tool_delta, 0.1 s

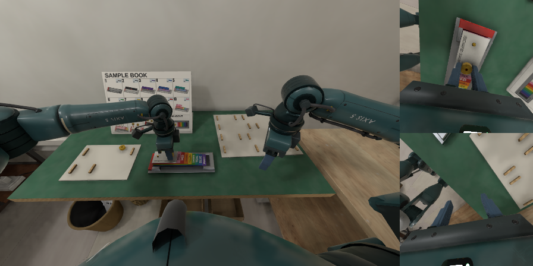R 204 337 251, 0 100 0, 46 0 89, 66. L -115 416 324, 0 100 0, -8 0 100, 24. Base. Camera 1364, 0 68 73, 100 0 0

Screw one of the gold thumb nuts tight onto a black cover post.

R500500500 L500500501500500528476 B500500500
